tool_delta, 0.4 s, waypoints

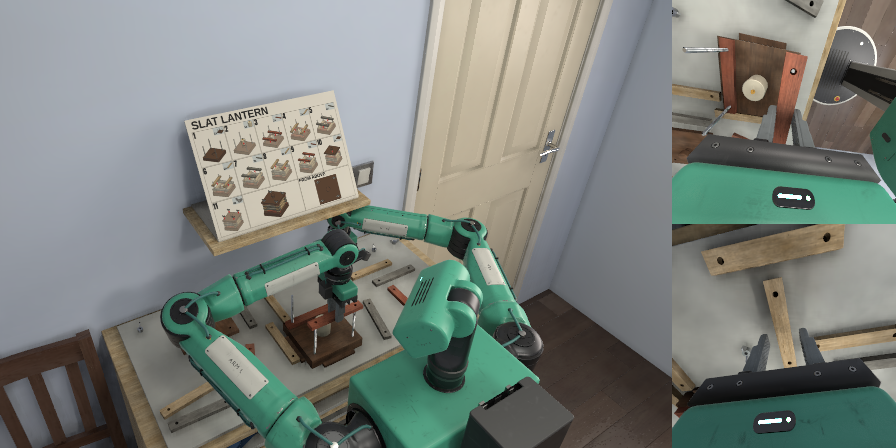R 47 1093 1299, 0 100 0, 84 0 54, 44. L 39 979 987, 0 100 -1, 54 0 -84, 23. Base. Camera 1139, 2 58 82, 100 -4 0

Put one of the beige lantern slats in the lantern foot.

R499500520500500500460 L501499556500500500478 B500500500
